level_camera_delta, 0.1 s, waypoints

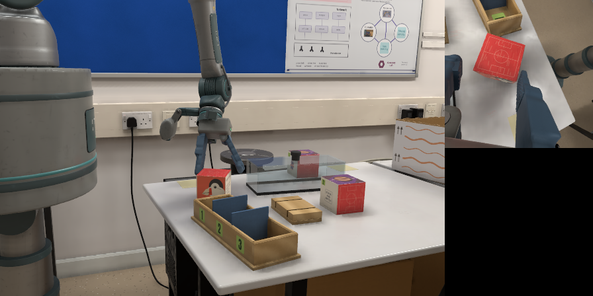R -52 254 958, -13 82 -56, -98 0 21, 90. Camera 318, 0 20 98, 100 0 0

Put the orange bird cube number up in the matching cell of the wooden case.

R502520496501500500500
